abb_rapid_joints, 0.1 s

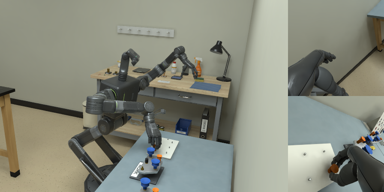R joints 127 58 -118 118 -116 82 -84, 504 -304 892, 0 0 -100, 82 -57 0, 18, tips 15 29 125, 24 62 126, 6 60 126, -10 40 66, -22 39 60. L joints 21 97 34 102 98 -98 16, 374 470 1127, 0 0 -100, -100 0 0, 96, tips 15 12 123, 21 -106 124, 4 -106 125, -13 -107 122, -28 -104 102. Torso joints 186. Base. Camera 1094 -1472 1635, -48 82 -32, 86 51 4
T_ROB_R: MoveAbsJ [126.7,58.5,-117.7,118.4,-116.4,82.4,-83.7], vmax, fine, tool0;
T_ROB_R: g_MoveTo 17.6;
T_ROB_R: Set_thumb [15.1,28.7,124.6];
T_ROB_R: Set_index [23.8,62.3,125.5];
T_ROB_R: Set_middle [6.0,60.3,125.8];
T_ROB_R: Set_ring [-9.9,40.3,66.0];
T_ROB_R: Set_little [-21.6,39.0,59.7];
T_ROB_L: MoveAbsJ [21.3,97.2,34.2,101.7,98.4,-97.7,15.8], vmax, fine, tool0;
T_ROB_L: g_MoveTo 96.0;
T_ROB_L: Set_thumb [15.0,12.0,123.1];
T_ROB_L: Set_index [21.1,-105.6,124.2];
T_ROB_L: Set_middle [4.0,-106.2,125.3];
T_ROB_L: Set_ring [-12.6,-106.9,121.5];
T_ROB_L: Set_little [-28.2,-104.4,102.2];
Set_torso [185.7];
Set_base [0.0,0.0,0.0];

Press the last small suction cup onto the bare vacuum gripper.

T_ROB_R: MoveAbsJ [128.5,58.7,-116.4,117.9,-114.2,83.7,-85.7], vmax, fine, tool0;
T_ROB_R: g_MoveTo 1.0;
T_ROB_R: Set_thumb [15.1,36.7,122.6];
T_ROB_R: Set_index [22.8,59.3,124.5];
T_ROB_R: Set_middle [6.0,59.3,124.8];
T_ROB_R: Set_ring [-9.9,40.3,63.1];
T_ROB_R: Set_little [-20.5,39.0,56.8];
